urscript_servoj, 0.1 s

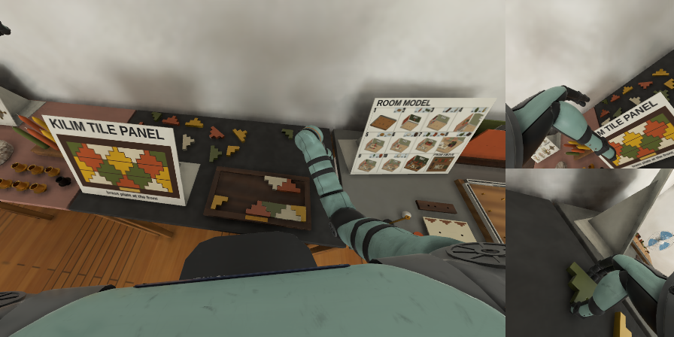R joints 24 9 -4 81 20 -131 138, 468 -324 15, 0 0 -100, 1 -100 0, 49, tips 13 6 104, 18 67 105, 4 68 105. L joints 17 127 11 107 139 -78 49, 401 367 514, 0 0 -100, -100 0 0, 81, tips 13 10 103, 18 -89 104, 3 -90 105. Torso joints 316. Base. Head -5 56. Camera 91 -5 630, 51 -5 -86, -8 -100 1
servoj([0.4230, 0.1505, -0.0663, 1.4221, 0.3551, -2.2783, 2.4106]) # right
rq_move(100) # right
set_thumb([0.013, 0.006, 0.104]) # right
set_index([0.018, 0.067, 0.105]) # right
set_middle([0.004, 0.068, 0.105]) # right
servoj([0.2898, 2.2087, 0.1875, 1.8654, 2.4175, -1.3690, 0.8627]) # left
rq_move(0) # left
set_thumb([0.013, 0.010, 0.103]) # left
set_index([0.018, -0.089, 0.104]) # left
set_middle([0.003, -0.090, 0.105]) # left
set_torso([0.316])
set_base([0.000, 0.000, 0.0000])
set_head([-0.0833, 0.9755])

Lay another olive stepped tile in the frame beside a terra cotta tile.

servoj([0.4244, 0.1428, -0.0509, 1.4489, 0.3573, -2.3066, 2.3992]) # right
rq_move(153) # right
set_thumb([0.015, 0.043, 0.095]) # right
set_index([0.017, 0.051, 0.102]) # right
set_middle([0.004, 0.061, 0.103]) # right
servoj([0.2923, 2.2078, 0.1863, 1.8658, 2.4174, -1.3706, 0.8634]) # left
set_base([0.000, 0.000, -0.0001])
